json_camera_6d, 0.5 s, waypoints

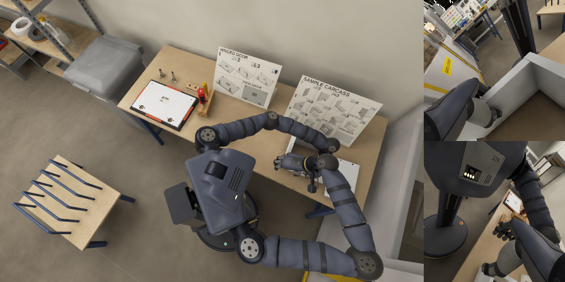R 335 136 971, 12 40 91, -90 -34 26, 68, tips 15 5 124, 21 88 125, 4 88 125, -13 88 122, -28 90 109. L 519 166 1178, 12 36 92, 56 -80 24, 10, tips 15 -31 124, 22 -57 126, 5 -55 125, -12 -53 122, -27 -50 108. Base. Camera 1282, -11 -40 -91
{"right": {"position": [0.335, 0.136, 0.971], "rotation": [-0.417, 0.852, -0.316, -0.901, -0.343, 0.264], "gripper": 0.068, "thumb": [0.015, 0.005, 0.124], "index": [0.021, 0.088, 0.125], "middle": [0.004, 0.088, 0.125], "ring": [-0.013, 0.088, 0.122], "little": [-0.028, 0.090, 0.109]}, "left": {"position": [0.519, 0.166, 1.178], "rotation": [-0.823, -0.485, 0.296, 0.556, -0.795, 0.243], "gripper": 0.010, "thumb": [0.015, -0.031, 0.124], "index": [0.022, -0.057, 0.126], "middle": [0.005, -0.055, 0.125], "ring": [-0.012, -0.053, 0.122], "little": [-0.027, -0.050, 0.108]}, "base": [0.000, 0.000, 0.000]}

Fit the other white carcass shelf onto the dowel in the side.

{"right": {"position": [0.335, 0.136, 0.971], "rotation": [-0.417, 0.852, -0.316, -0.901, -0.344, 0.264], "gripper": 0.069, "thumb": [0.015, 0.005, 0.124], "index": [0.021, 0.089, 0.126], "middle": [0.004, 0.089, 0.125], "ring": [-0.013, 0.088, 0.122], "little": [-0.028, 0.090, 0.109]}, "left": {"position": [0.521, 0.166, 1.180], "rotation": [-0.823, -0.485, 0.297, 0.556, -0.796, 0.240], "gripper": 0.000, "thumb": [0.015, -0.057, 0.115], "index": [0.020, -0.041, 0.119], "middle": [0.005, -0.050, 0.123], "ring": [-0.012, -0.050, 0.121], "little": [-0.026, -0.050, 0.108]}, "base": [0.000, 0.000, 0.000]}
